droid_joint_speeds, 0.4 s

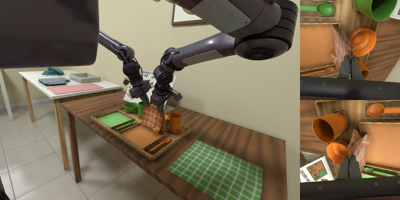R joints 68 42 -93 102 -51 -33 55, 515 -94 145, 40 18 -90, -91 17 -38, 3. L joints 88 22 -117 92 -38 -14 54, 532 -4 147, 32 -31 -90, 91 -15 38, 3. Torso joints 839. Base. Camera -95 -384 415, 82 48 -31, 52 -85 7

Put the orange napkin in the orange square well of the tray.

[-0.12, 0.04, -0.15, 0.09, 0.38, -0.29, -0.20, 1.00, -0.13, 0.05, -0.10, 0.10, 0.28, -0.30, -0.14, 1.00, 0.000, 0.000, 0.000, 0.000]
